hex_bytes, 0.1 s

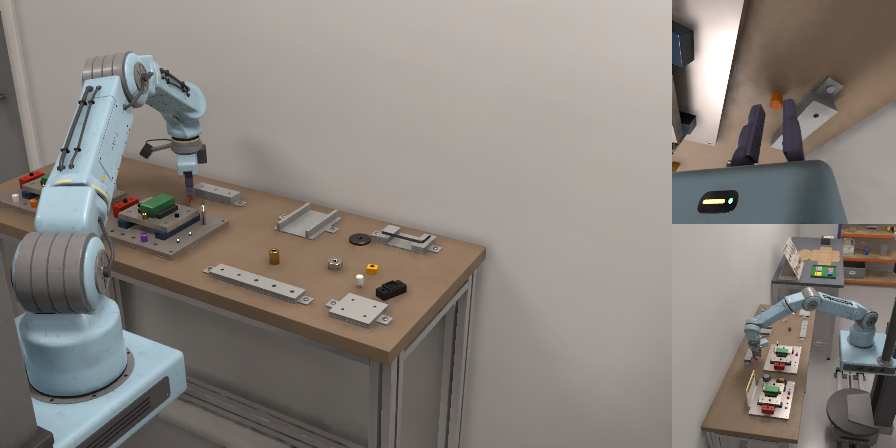R -337 705 1663, 0 100 -1, -17 0 99, 22. Base. Camera 743, 0 43 90, 100 0 0

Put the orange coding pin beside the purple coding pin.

8027FD82A800800800B12800800800
